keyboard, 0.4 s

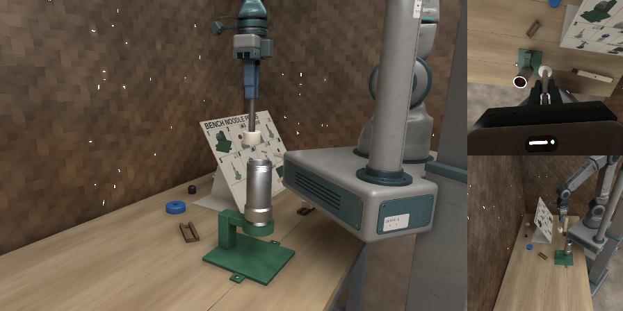R 40 33 730, 1 100 0, 36 -1 93, 15. Base. Camera 390, 0 24 97, 100 0 0

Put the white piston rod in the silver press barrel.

> a3 r6 s81 q1 x15
